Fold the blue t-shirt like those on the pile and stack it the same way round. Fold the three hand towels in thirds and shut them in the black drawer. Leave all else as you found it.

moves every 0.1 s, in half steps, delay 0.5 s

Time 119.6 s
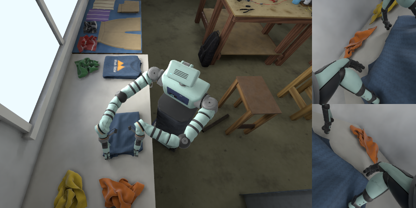C558 R436776324500600500512500401078t513494604i518585605m503584605e451742417 L485776330500600500511500599078t513506605i518415605m503416605e560738334

hold
R501504502 L503504501t499499500
R501506502 L503504501500500500500
L503504501
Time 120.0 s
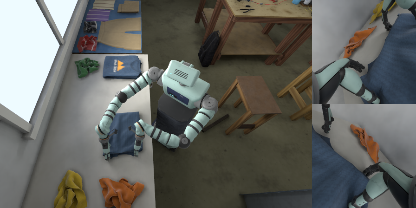C558 R437778324500600500512500401078t512494604i518585605m503584605e451742417 L485776330500600500511500599078t513506605i518415605m503416605e560738334

Rt502501500 L501506502t499498500
R501506502t502501501
hold
R499506503t503501501 L503504501t499498500
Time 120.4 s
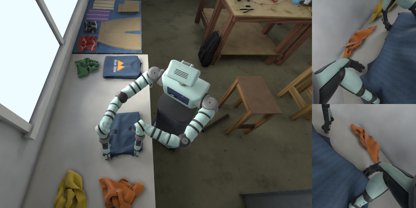C558 R437778324499600500512500401078t512494604i518585605m503584605e452742416 L485777330500600501511499599078t513507604i518415605m503416605e560738334

L503506501
hold
Rt503501500 Lt499497501
hold
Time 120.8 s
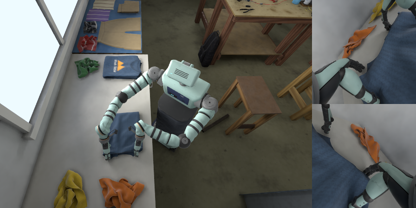C558 R437778324499600501512501401079t511493604i518585605m503584605e452742416 L485777330500600501511499599078t513507604i518415605m503416605e560739334

Lt498497501
Rt503502501
hold
Lt499497501
hold
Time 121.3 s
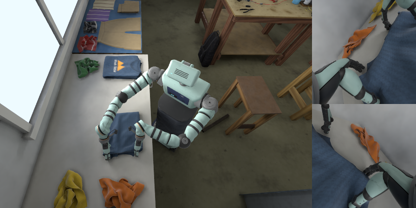C558 R437778324499600501512501401078t512494604i518585605m503584605e452742416 L485777330500600502511498599079t513507604i518415605m503416605e560739334

L503506501499500498500
R501508502500500500500 L503506501502500499500t498497501
R501506502503500501500t504501500 L502506499503500501500
R501506502503500501500 L502506499503500501500
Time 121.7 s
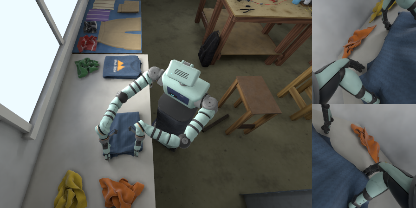C558 R437778324499600501512501401078t512494605i518585605m503584605e452742416 L485777330500600502511498599078t513507604i518415605m503416605e560739334

L503506501502500499500
R504504502500500500500
Rt503502501
Lt499497501
R501504502 L503502501
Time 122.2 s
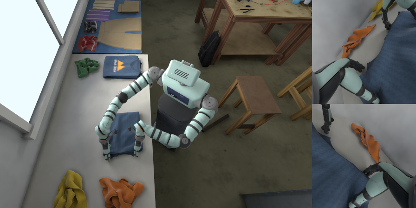C558 R437778324499600503512503401077t513494605i518585605m503584605e452741415 L485777330500600504510496599078t513506605i518415605m503416605e560739334

hold
Rt502501500
hold
Ri500499500m500499500 Lt499498500i500501500
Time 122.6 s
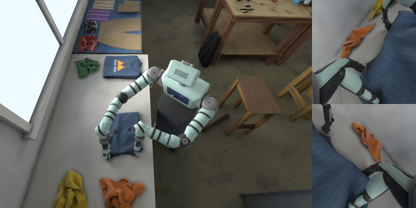C558 R437778324499600504512504401078t513494604i518585605m503584605e453741414 L485778330501600506510494599078t512506605i518415605m503416605e560739334

R501504506t500506500i500494500m500495500 L503504505t500495500i500505500m500505500
R501504513t499506500 L504504511i500505500
R500504516500500500500t500506500i500495500m500494500 L505504516500500500500t500495500i500505500m500505500
R500504516502500499500t500506500i500495500m500495500 L503504517502500499500t500495500i500505500m500505500
R499506517502500499500t500506500i500495500m500495500 L503504517502502499500t500495500i500505500m500505500
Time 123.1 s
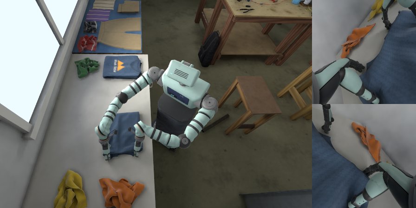C558 R436778324499600504512504401078t513494604i518585605m503584605e453741414 L485778330501600506510494599078t512506605i518415605m503416605e560739334

R499506517503500501500t501507500i500495500m500495500 L503504517503502501500t500495500i500505500m500505500
R499504517505502501500t501506500i500495500m500495500 L503504517504500500500t500495500i500505500m500505500
R499506514507502500500t501506500i500495500m500495500 L504504514506500499500t500495500i500505500m500505500
R498506513507500500500t501505500i500495500m500495500 L503504512506500499500t500495500i500505500m500505500
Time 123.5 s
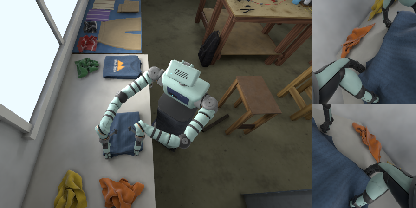C558 R436778326498600505512505401065t512500604i518578605m503578605e451742417 L486778332500600507510493599066t513501605i518422605m503421605e560739334

R498506513507500500500t501504500i500495500m500495500 L503504512506500499500t500495500i500505500m500505500
R500506512507500500500t500504500i500495500m500495500 L503504512506500499500t500495500i500505500m500505500
R500506512507500500500t500503501i500494500m500495500 L502504511508500498500t500496500i500505500m500505500
R499504510507500500500t500503501m500495500 L501504509506500499500t500497500i500505500m500505500
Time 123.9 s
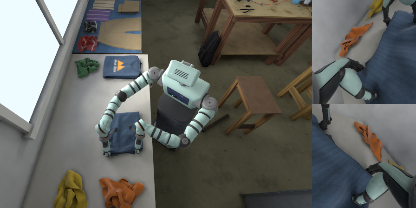C558 R436778329498600508512508401052t512508604i518573605m503573605e450742418 L486778335501600510511490599055t513494604i518427605m503427605e560739334

Rt501503500i500495500m500495500 L501504506t500497500i500505500m500505500
R500506504t500503500i500495500m500495500 Lt500497500i500505500m500505500
R500506504501500502500t500504500m500495500 Lt500497500i500505500m500505500
Ri500496500m500495500 Lt500496500i500505500m500505500
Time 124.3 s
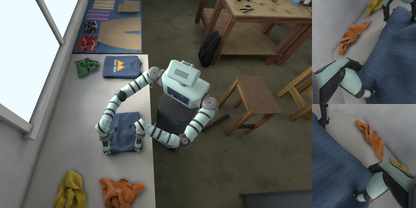C558 R436778331498599512511513401042t512514604i518570605m503567605e450741418 L486777337501599514510486598043t513487604i518431605m504433605e560739334

Rt500504500i500496501m500495500 L502504503i500505500m500505500
R501504502t500505500m500494500 Lt500496500i500505500m500506500
Ri500496500m500494500 Lt500496500i500505500m500506500
Rt500506500i500494500m500493500 Lt500495500i500505500m500506499
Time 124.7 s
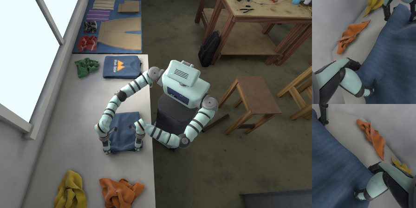C558 R436778332498599515512515402033t513517604i518565605m503561605e450740418 L486777338502599516510484598036t513485604i518434605m504438605e560738334

Rt500501500i500494500m500493499 Li500505500m500507499
Ri500494500m500492499 Lt500499500i500506500m500506499
Ri500493499m500492498 Li500506500m500506500
Ri500493500m500492499 Li500507500m500506500
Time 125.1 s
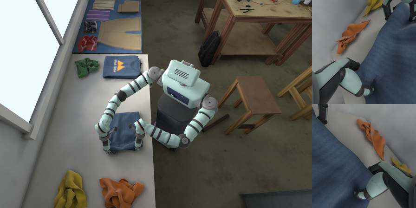C558 R436778332498599515511515402028t513518605i518561606m503557606e450740418 L486778338502599517510483598029t513483604i518439605m504444606e560739334

Ri500494500m500493499 Li500507499m500507499
Ri500494500m500493499 Li500508499m500508498
Ri500492499m500492498 Li500508499m500508498
Ri500492499m501492498 Lm500507499
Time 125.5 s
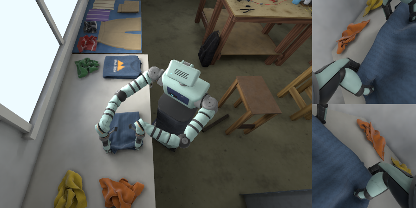C558 R436778332498599515511515402023t513517605i518556606m503550606e450740418 L486778338502599517510483598024t512484605i518444606m504449606e560739334

Rt500504499i500493499 Li500507499m500502499
Ri500493499 Li500507499
Ri500493498 Li499508498
Rt500513498m500496497 Li499508498
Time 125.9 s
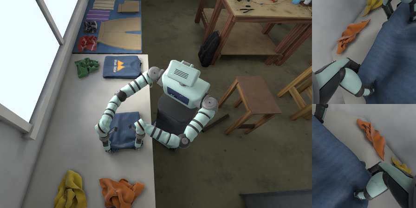C558 R436778332498599515511516402019t513516605i518549606m503545607e450740418 L486778338502599517510483598021t512486605i518450606m503454606e560739334

Rt501527493i498487494m501491495 Lt501486498i499508497m501506498
Rt503538486i497481489m501488493 Lt502472493i498516493m501510495
Rt504541483i496479487m502487492 Lt504461485i497524487m501513492
Rm502489493 Lt504461484i497524487m501513493
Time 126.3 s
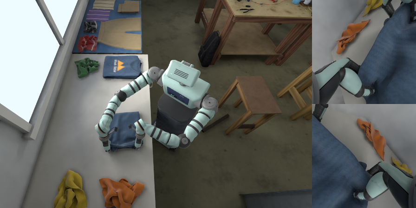C558 R436778332498599516511516402015t513515605i518544606m504541606e450740418 L486778338502599517510483598019t513487605i519454606m503455606e560739334

Ri496479487 Li497523486
Rt505538483m501488492 Lt504463484i497524486m501512494
Lt504462483m502513493
Rt505539483i496477486 L501504502500500500500t504461483i496524485m502514493
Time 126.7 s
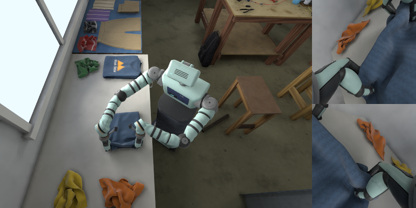C558 R436778332498599516511516402006t513519604i518538604m502537605e450740418 L486778338502599517510483598013t513483605i518458606m504458605e560739334

hold
Lt504460483
Rt505539482 Lt504460482m502513492
Lt504459482
hold
